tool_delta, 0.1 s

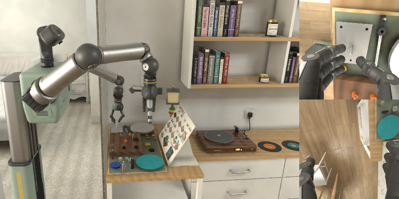R 8 501 1278, 0 100 0, -3 0 100, 126, tips 0 -75 145, 23 74 147, 0 74 147, -23 74 147. L -237 855 2048, -8 100 -1, 99 8 11, 20, tips 0 22 145, 23 -15 146, 0 -15 146, -23 -14 146. Base. Camera 954, 1 32 95, 100 -2 0

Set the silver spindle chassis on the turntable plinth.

R500500500 L500500500500500500496t500496500i500500500m500500500r500499500 B500500500
